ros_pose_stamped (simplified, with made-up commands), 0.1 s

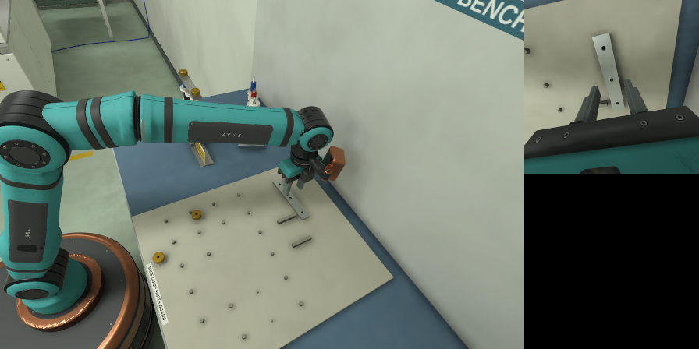R 752 -367 64, -1 0 -100, 99 -15 -1, 40. Base. Camera 304 -654 701, 48 45 -75, 76 -64 10
pose: {position: {x: 0.7522, y: -0.3670, z: 0.0640}, orientation: {x: -0.758, y: -0.652, z: 0.000, w: 0.003}}
gripper: {position: 0.0405}
base: {forward: 0.0000, left: 0.0000, turn_left: 0.000}

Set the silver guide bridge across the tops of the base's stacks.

pose: {position: {x: 0.7512, y: -0.3677, z: 0.0411}, orientation: {x: -0.758, y: -0.652, z: 0.000, w: 0.003}}
base: {forward: -0.0001, left: -0.0002, turn_left: 0.000}
